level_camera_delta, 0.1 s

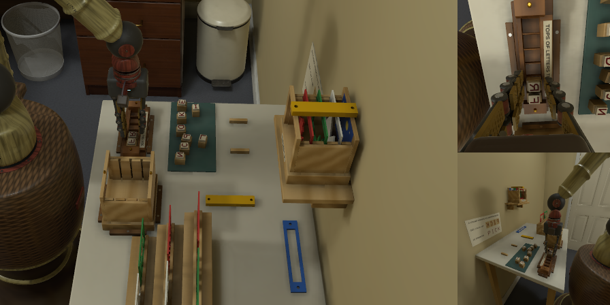R -179 1117 1050, 0 100 0, 100 0 1, 32. Camera 1979, 5 75 66, 100 -6 0

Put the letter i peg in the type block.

R509483506500509500500
